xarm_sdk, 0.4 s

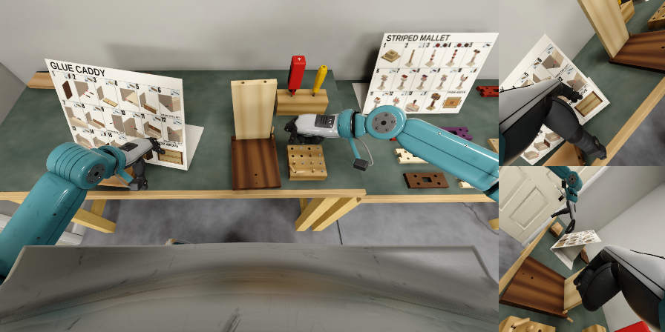R 438 -118 986, 24 31 -92, 24 90 36, 0, tips 21 44 80, 18 47 124, 6 44 75. L 381 271 934, 0 0 -100, -98 19 0, 96, tips 15 12 123, 21 -102 125, 4 -107 125. Base. Head 0 62. Camera 96 0 1475, 47 0 -88, 0 -100 0
right.set_servo_cartesian([437.7, -118.1, 985.6, 158.6, 8.1, 162.1])
right.set_gripper_position(0)
right.move_thumb(21.1, 44.3, 80.1)
right.move_index(17.7, 47.1, 124.3)
right.move_middle(6.1, 43.6, 74.6)
left.set_servo_cartesian([381.4, 271.1, 934.2, 180.0, -0.1, -100.8])
left.set_gripper_position(850)
left.move_thumb(15.0, 12.3, 122.9)
left.move_index(21.0, -102.0, 125.4)
left.move_middle(4.1, -106.7, 125.4)
base.move(0.0, 0.0, 0.0)
head.move(-0.1, 61.9)

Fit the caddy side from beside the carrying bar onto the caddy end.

right.set_servo_cartesian([408.3, -100.8, 988.6, 163.3, 14.9, 176.4])
right.move_thumb(20.9, 44.6, 80.3)
right.move_index(17.9, 47.0, 124.5)
right.move_middle(6.1, 43.8, 74.6)
left.set_servo_cartesian([388.2, 361.4, 924.2, 180.0, -0.2, -99.0])
left.set_gripper_position(849)
left.move_thumb(15.1, 11.9, 123.0)
left.move_index(21.2, -105.5, 124.1)
left.move_middle(4.0, -105.9, 125.1)
base.move(0.0, 0.1, 0.0)
